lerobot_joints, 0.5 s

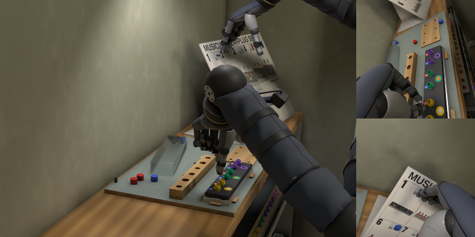R joints 106 9 -75 86 -112 99 -107, 550 46 259, 0 0 -100, 100 0 0, 96, tips 15 -12 123, 21 106 124, 4 106 125, -13 107 122, -28 104 102. L joints -26 54 54 126 96 -91 -30, 332 403 75, 4 -4 -100, -72 69 -6, 0, tips 15 -38 124, 16 -55 126, 6 -43 67, -10 -41 59, -21 -40 54. Torso joints 580. Camera -274 1198 446, 65 -71 -27, -74 -68 3
{"right_j1.pos": 105.9, "right_j2.pos": 8.9, "right_j3.pos": -75.4, "right_j4.pos": 86.3, "right_j5.pos": -111.7, "right_j6.pos": 99.1, "right_j7.pos": -107.0, "right_grip.pos": 100, "right_thumb_x.pos": 14.9, "right_thumb_y.pos": -11.9, "right_thumb_z.pos": 123.1, "right_index_x.pos": 21.1, "right_index_y.pos": 105.6, "right_index_z.pos": 124.2, "right_middle_x.pos": 3.9, "right_middle_y.pos": 106.2, "right_middle_z.pos": 125.3, "right_ring_x.pos": -12.6, "right_ring_y.pos": 106.7, "right_ring_z.pos": 121.6, "right_little_x.pos": -28.2, "right_little_y.pos": 104.3, "right_little_z.pos": 102.2, "left_j1.pos": -25.9, "left_j2.pos": 53.7, "left_j3.pos": 53.5, "left_j4.pos": 125.9, "left_j5.pos": 95.8, "left_j6.pos": -91.1, "left_j7.pos": -30.0, "left_grip.pos": 0, "left_thumb_x.pos": 15.2, "left_thumb_y.pos": -38.2, "left_thumb_z.pos": 124.3, "left_index_x.pos": 16.1, "left_index_y.pos": -54.9, "left_index_z.pos": 126.0, "left_middle_x.pos": 6.2, "left_middle_y.pos": -43.3, "left_middle_z.pos": 67.1, "left_ring_x.pos": -10.3, "left_ring_y.pos": -41.4, "left_ring_z.pos": 59.4, "left_little_x.pos": -21.4, "left_little_y.pos": -40.0, "left_little_z.pos": 54.2, "t1.pos": 580.2}

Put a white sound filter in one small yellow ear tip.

{"right_j1.pos": 106.0, "right_j2.pos": 8.9, "right_j3.pos": -75.4, "right_j4.pos": 86.3, "right_j5.pos": -111.7, "right_j6.pos": 99.1, "right_j7.pos": -107.0, "right_grip.pos": 100, "right_thumb_x.pos": 14.9, "right_thumb_y.pos": -11.9, "right_thumb_z.pos": 123.1, "right_index_x.pos": 21.1, "right_index_y.pos": 105.6, "right_index_z.pos": 124.3, "right_middle_x.pos": 3.9, "right_middle_y.pos": 106.2, "right_middle_z.pos": 125.3, "right_ring_x.pos": -12.6, "right_ring_y.pos": 106.7, "right_ring_z.pos": 121.6, "right_little_x.pos": -28.2, "right_little_y.pos": 104.3, "right_little_z.pos": 102.2, "left_j1.pos": -27.4, "left_j2.pos": 50.6, "left_j3.pos": 56.3, "left_j4.pos": 124.2, "left_j5.pos": 95.6, "left_j6.pos": -93.6, "left_j7.pos": -34.5, "left_grip.pos": 0, "left_thumb_x.pos": 16.0, "left_thumb_y.pos": -45.5, "left_thumb_z.pos": 122.7, "left_index_x.pos": 17.2, "left_index_y.pos": -49.0, "left_index_z.pos": 123.4, "left_middle_x.pos": 6.2, "left_middle_y.pos": -43.3, "left_middle_z.pos": 66.9, "left_ring_x.pos": -10.5, "left_ring_y.pos": -41.6, "left_ring_z.pos": 59.0, "left_little_x.pos": -21.0, "left_little_y.pos": -40.0, "left_little_z.pos": 54.3, "t1.pos": 580.1}
